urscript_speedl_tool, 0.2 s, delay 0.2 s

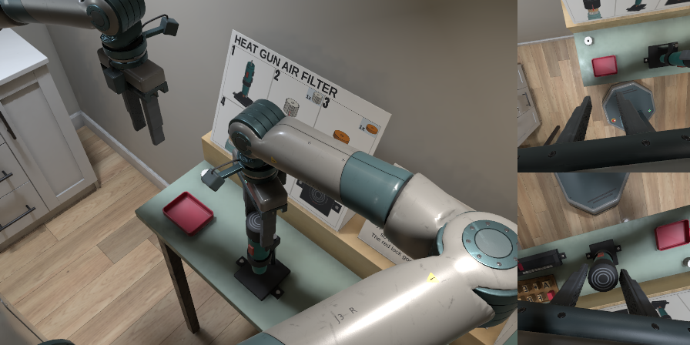R -1 709 467, 0 100 0, -40 0 92, 62. L -217 597 616, 0 100 -1, 73 -1 -68, 48. Camera 923, 0 76 65, 100 0 0

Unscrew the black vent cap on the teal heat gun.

speedl(in_tool([0.000, 0.000, 0.000, 0.00, 0.00, 0.00]), a=5) # right
rq_move(174) # right
speedl(in_tool([0.000, 0.000, 0.000, 0.00, 0.00, 0.00]), a=5) # left
rq_move(160) # left
